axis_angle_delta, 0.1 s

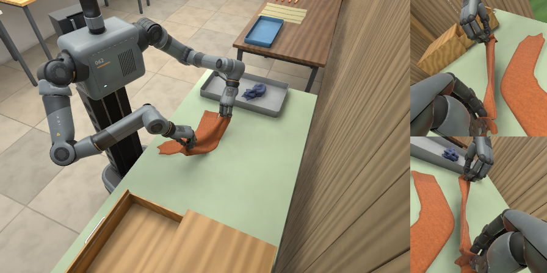R 471 42 111, 3 5 -100, 45 89 6, 0, tips 18 42 121, 24 58 124, 6 57 123, -13 53 121. L 466 309 104, 2 -5 -100, -47 88 -6, 0, tips 17 -43 121, 24 -58 124, 6 -57 124, -13 -53 121. Base. Camera 1034 -444 988, -45 49 -75, 73 68 0

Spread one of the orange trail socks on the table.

right position: -2.9 0.0 -1.1; rotation: -0.36 0.84 0.41 0.1; thumb: 0.1 1.1 -0.4; index: -0.1 -1.0 -0.3; middle: 0.0 -0.2 -0.1; ring: 0.0 0.0 0.0
left position: -2.8 0.0 -0.9; thumb: 0.1 -1.1 -0.4; index: -0.1 0.9 -0.3; middle: 0.0 0.3 -0.1; ring: 0.0 0.0 0.0
base: 0.0 0.0 0.0
